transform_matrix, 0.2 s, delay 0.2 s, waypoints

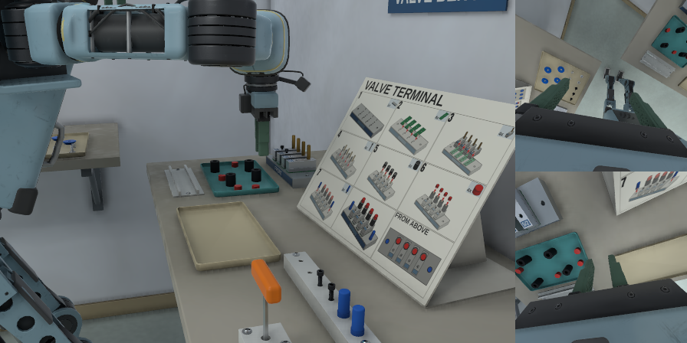R 459 -283 121, 1 0 -100, -35 -94 0, 27. L 330 279 391, 0 0 -100, 0 -100 0, 110. Base. Camera -84 -1206 381, 48 83 -28, 87 -50 -1
right matrix: 0.935 -0.354 0.006 0.459 -0.354 -0.935 0.002 -0.283 0.005 -0.004 -1.000 0.121; gripper: 0.027
left matrix: 1.000 0.000 0.000 0.330 0.000 -1.000 -0.002 0.279 0.000 0.002 -1.000 0.391; gripper: 0.110
base: 0.000 0.000 0.000

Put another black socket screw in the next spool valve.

right matrix: 0.934 -0.358 -0.001 0.417 -0.358 -0.934 0.002 -0.393 -0.002 -0.001 -1.000 0.121; gripper: 0.024
left matrix: 1.000 0.000 0.000 0.330 0.000 -1.000 0.000 0.279 0.000 0.000 -1.000 0.391
base: 0.000 0.000 0.001
